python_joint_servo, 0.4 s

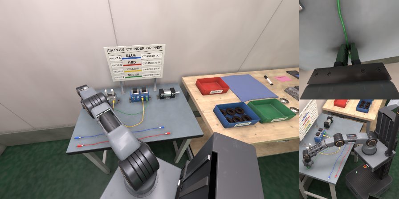R joints 24 71 46 4 60 -51, 642 -248 13, 7 3 -100, -43 90 0, 13. Torso joints 512. Base. Head -65 46. Camera -26 93 722, 29 -63 -72, -91 -42 0
arm.servo_j([0.419, 1.247, 0.799, 0.064, 1.049, -0.895])
arm.gripper.move(0.013)
torso.move(0.512)
base.move(0.000, 0.000, 0.000)
head.move(-1.139, 0.799)

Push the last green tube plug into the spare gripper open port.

arm.servo_j([0.419, 1.188, 0.847, 0.059, 1.056, -0.787])
arm.gripper.move(0.000)
base.move(0.000, 0.000, 0.001)
